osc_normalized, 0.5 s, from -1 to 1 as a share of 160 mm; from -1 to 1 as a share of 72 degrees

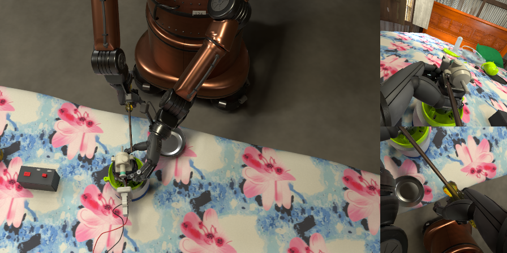R 568 -20 136, -27 71 -65, 22 -61 -76, 0, tips 29 46 96, 17 34 55, 5 33 55, -7 29 51. L 773 -6 138, 55 -76 -34, -81 -59 -1, 56, tips 12 -4 105, 18 -72 105, 3 -73 105, -10 -76 102. Camera 1172 264 1273, -44 -11 -89, -25 97 1

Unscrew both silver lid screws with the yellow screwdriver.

[-0.025, 0.068, 0.173, 0.395, 0.145, 0.001, 1.00, 0.000, 0.000, 0.000, 0.000, 0.000, 0.000, 0.000, 0.000, 0.000, 0.000, 0.000, 0.000, 0.000, 0.000, 0.000, 0.000, 0.000, 0.000, -0.01, 0.000, 0.000, 0.000, 0.000, 0.000, 0.000, 0.000, 0.000, 0.000, 0.000, 0.000, 0.000]
